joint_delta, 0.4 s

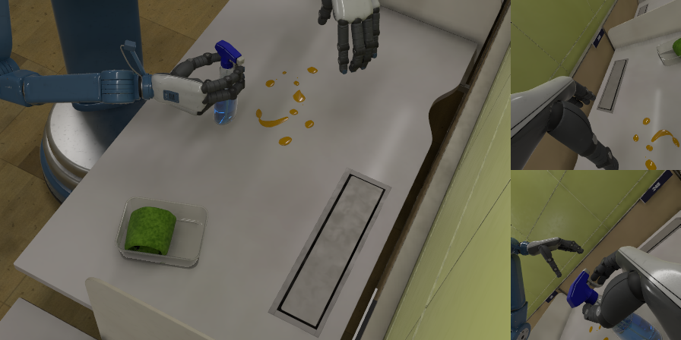R joints 23 13 -43 111 74 -35 44, 555 248 208, -39 92 -5, 92 39 9, 58, tips 22 28 176, 33 106 178, 9 108 177, -13 57 88, -31 57 79. L joints 33 63 -1 119 64 -98 27, 633 490 310, 0 0 -100, -100 0 0, 136, tips 21 15 175, 30 -148 177, 6 -149 178, -18 -150 173, -40 -147 146. Torso joints 429. Camera 1705 -138 1493, -53 23 -82, 30 95 7

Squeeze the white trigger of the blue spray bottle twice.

R502499500496502500499523t500487501i501510500m500510500r499499504l501499505
